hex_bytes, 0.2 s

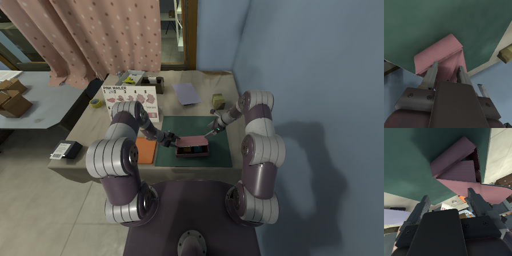R 109 718 483, -57 82 2, -29 -18 -94, 94. L -108 772 433, 51 83 24, 40 -47 79, 48. Base. Head 0 54. Camera 1624, 0 81 58, 100 0 0

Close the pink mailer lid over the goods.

7347BD90F7847BBB2E0078008008008008008007E3800800800800800
